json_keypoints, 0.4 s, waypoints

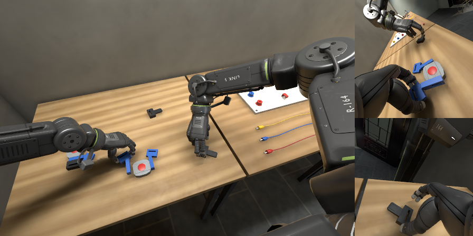R 413 -206 846, -14 -18 -97, -79 61 0, 58, tips 13 4 104, 19 75 106, 6 75 105, -9 34 55, -18 33 50. L 457 60 834, -5 -3 -100, -31 95 -1, 33, tips 12 -13 104, 20 -58 105, 5 -58 105, -8 -36 47, -18 -35 43. Base. Camera 130 -23 1347, 64 -19 -74, -29 -96 0
{"right": {"points": [429.9, -184.0, 963.1, 443.8, -229.6, 846.2, 381.8, -181.7, 846.4], "thumb": [12.6, 3.9, 104.4], "index": [19.4, 74.9, 105.6], "middle": [5.5, 74.8, 105.2], "ring": [-8.6, 33.6, 55.4], "little": [-18.2, 32.6, 49.8]}, "left": {"points": [463.1, 63.0, 953.7, 448.8, 85.0, 833.7, 465.2, 35.0, 834.1], "thumb": [12.1, -12.7, 104.3], "index": [20.2, -58.3, 105.1], "middle": [5.5, -57.6, 105.1], "ring": [-8.2, -35.8, 47.2], "little": [-18.3, -34.9, 42.7]}, "base": [0.0, 0.0, 0.000]}

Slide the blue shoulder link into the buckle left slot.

{"right": {"points": [429.7, -183.9, 943.3, 443.7, -229.5, 826.5, 381.7, -181.5, 826.6], "thumb": [12.6, 4.3, 104.4], "index": [19.4, 74.4, 105.6], "middle": [5.5, 74.3, 105.2], "ring": [-8.6, 33.6, 55.5], "little": [-18.1, 32.5, 49.8]}, "left": {"points": [463.2, 62.5, 939.3, 450.8, 77.3, 819.4, 463.2, 41.5, 819.7], "thumb": [14.4, -36.0, 99.3], "index": [18.6, -47.7, 102.8], "middle": [4.4, -46.3, 101.6], "ring": [-8.3, -35.1, 46.9], "little": [-17.8, -34.1, 43.3]}, "base": [0.1, 0.0, 0.000]}
